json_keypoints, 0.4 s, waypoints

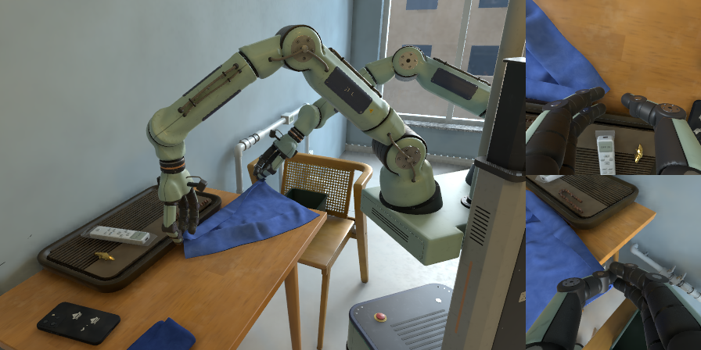R 459 506 813, 6 71 -71, 100 -8 -1, 0, tips 0 -6 176, 15 3 176, -15 10 179. L 105 831 848, 0 0 -100, -85 53 0, 26, tips 0 25 177, 15 -23 178, -15 -24 178. Camera -782 873 1384, 87 -26 -41, -30 -95 -4
{"right": {"points": [452.7, 421.7, 897.2, 449.4, 507.2, 812.6, 469.4, 505.5, 812.5], "thumb": [0.0, -5.6, 176.3], "index": [15.2, 2.6, 175.9], "middle": [-15.2, 9.8, 178.5]}, "left": {"points": [105.4, 831.1, 968.5, 86.0, 843.0, 848.5, 124.8, 818.8, 848.5], "thumb": [0.0, 24.7, 176.8], "index": [15.2, -23.4, 178.0], "middle": [-15.2, -23.8, 178.3]}}

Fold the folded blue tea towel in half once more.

{"right": {"thumb": [0.0, 8.4, 169.4], "index": [15.2, -3.1, 172.7], "middle": [-15.2, -3.7, 172.6]}, "left": {"thumb": [0.0, 24.7, 176.9], "index": [15.2, -23.3, 178.0], "middle": [-15.2, -24.5, 178.1]}}
